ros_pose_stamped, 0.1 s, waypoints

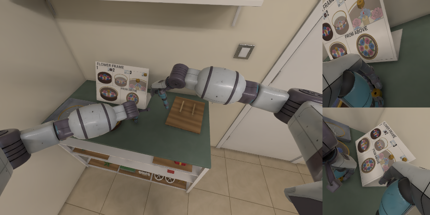R 677 -87 189, 0 0 -100, 85 52 0, 85, tips 21 -14 152, 22 128 153, 8 54 93. L 693 86 21, 0 0 -100, -97 -24 0, 16, tips 22 -40 153, 34 -76 154, 9 -77 154. Base. Head -9 48. Camera 127 -12 732, 67 -11 -74, -16 -99 0
right_pose: {position: {x: 0.6774, y: -0.0871, z: 0.1893}, orientation: {x: 0.490, y: 0.872, z: 0.000, w: 0.003}}
right_gripper: {position: 0.0847}
right_thumb: {thumb_x: 0.0214, thumb_y: -0.0138, thumb_z: 0.1518}
right_index: {index_x: 0.0217, index_y: 0.1281, index_z: 0.1533}
right_middle: {middle_x: 0.0084, middle_y: 0.0545, middle_z: 0.0933}
left_pose: {position: {x: 0.6928, y: 0.0857, z: 0.0208}, orientation: {x: 0.787, y: -0.617, z: 0.000, w: 0.001}}
left_gripper: {position: 0.0165}
left_thumb: {thumb_x: 0.0224, thumb_y: -0.0397, thumb_z: 0.1525}
left_index: {index_x: 0.0337, index_y: -0.0760, index_z: 0.1537}
left_middle: {middle_x: 0.0086, middle_y: -0.0772, middle_z: 0.1537}
base: {forward: 0.0000, left: 0.0000, turn_left: 0.000}
head: {pan: -0.158, tilt: 0.830}

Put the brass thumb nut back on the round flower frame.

right_pose: {position: {x: 0.6766, y: -0.0863, z: 0.1898}, orientation: {x: 0.496, y: 0.868, z: 0.001, w: 0.001}}
right_gripper: {position: 0.0851}
right_thumb: {thumb_x: 0.0220, thumb_y: -0.0142, thumb_z: 0.1518}
right_index: {index_x: 0.0216, index_y: 0.1296, index_z: 0.1530}
right_middle: {middle_x: 0.0084, middle_y: 0.0553, middle_z: 0.0929}
left_pose: {position: {x: 0.6928, y: 0.0857, z: 0.0248}, orientation: {x: 0.787, y: -0.617, z: 0.000, w: 0.001}}
left_gripper: {position: 0.0020}
left_thumb: {thumb_x: 0.0224, thumb_y: -0.0567, thumb_z: 0.1476}
left_index: {index_x: 0.0325, index_y: -0.0686, index_z: 0.1514}
left_middle: {middle_x: 0.0085, middle_y: -0.0690, middle_z: 0.1501}
base: {forward: 0.0001, left: 0.0003, turn_left: 0.000}
head: {pan: -0.155, tilt: 0.830}
